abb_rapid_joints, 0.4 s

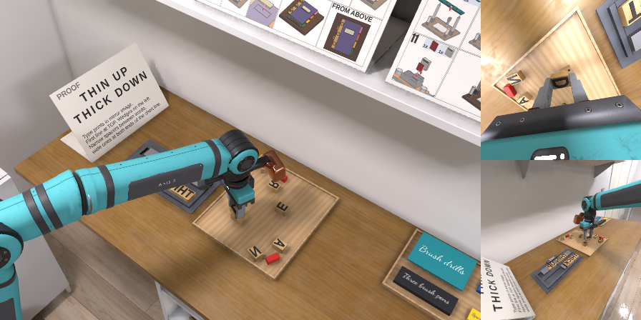R joints 27 9 94 0 77 3, 667 -310 79, 0 0 -100, 50 87 0, 33. Base. Camera 13 -717 1137, 57 34 -75, 52 -85 1
MoveAbsJ [27.1,8.5,94.1,0.0,77.4,2.7], vmax, fine, tool0;
g_MoveTo 33.2;
Set_base [0.0,0.0,0.0];

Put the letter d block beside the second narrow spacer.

MoveAbsJ [23.4,6.7,96.2,-0.1,76.9,-11.3], vmax, fine, tool0;
g_MoveTo 28.4;
